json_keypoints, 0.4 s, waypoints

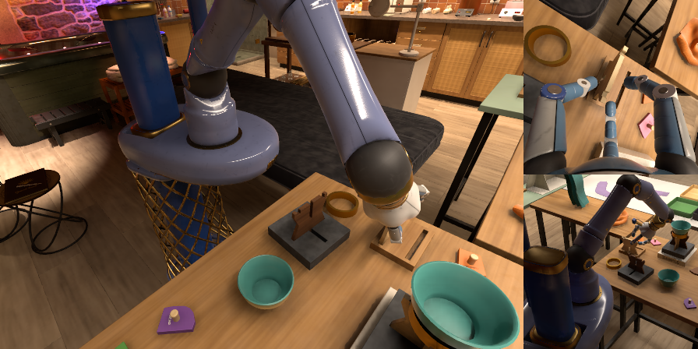R 562 -72 100, 16 62 -77, 97 -25 0, 44, tips 0 -31 146, 26 15 147, -26 15 147. Base. Camera 544 -534 488, -43 69 -59, 87 50 -5
{"arm": {"points": [542.5, -147.3, 191.6, 530.6, -64.4, 99.7, 593.0, -80.6, 99.6], "thumb": [0.0, -30.7, 146.0], "index": [26.1, 15.3, 146.5], "middle": [-25.8, 14.6, 146.7]}, "base": [0.0, 0.0, 0.000]}

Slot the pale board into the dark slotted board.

{"arm": {"points": [544.1, -146.0, 173.7, 532.4, -63.3, 81.7, 594.7, -79.7, 81.7], "thumb": [0.0, -30.8, 146.0], "middle": [-25.6, 14.4, 146.1]}, "base": [0.3, -0.2, 0.000]}
